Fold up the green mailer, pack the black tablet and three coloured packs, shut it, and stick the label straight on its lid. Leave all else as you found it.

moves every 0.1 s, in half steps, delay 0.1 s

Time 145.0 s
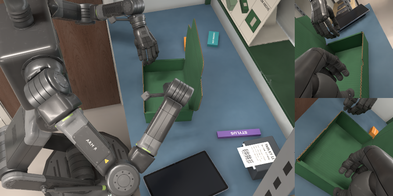C552 R509731424499600499493501600028t515525625i521568626m504569625r488569622l473571609e471709345 L487726483499598482453516587024t515473624i521434625m503434625r488433621l473431609e420716550

R444484501 L485490581504460499500
R480492501 L487490582506460498500
L490492584506460498500
L490492584504460499500
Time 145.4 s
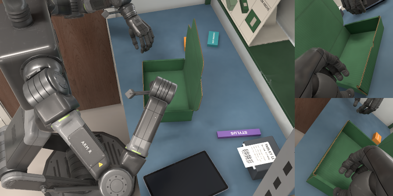C552 R499728424499600499493501600028t515525625i521568626m504569625r488569622l473571609e468708340 L484724500505599485431514571024t515473624i521434625m503434625r488433621l473431609e406713559

L487490582504460499500
L485488583506458498500
L485488581506460498500e441478520
L486490585506460498500
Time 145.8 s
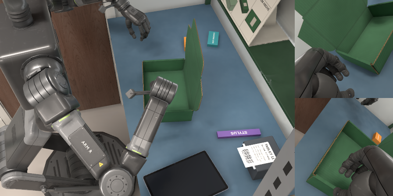C552 R500728423499600499494501600028t515525625i521568626m504569625r488569622l473571609e468708340 L482722515510599489414514549024t515473624i521434625m503434625r488433621l473431609e393708565

R494496502 L483486590505460496500
L485488583504462499500
L494494554504474499500
hold
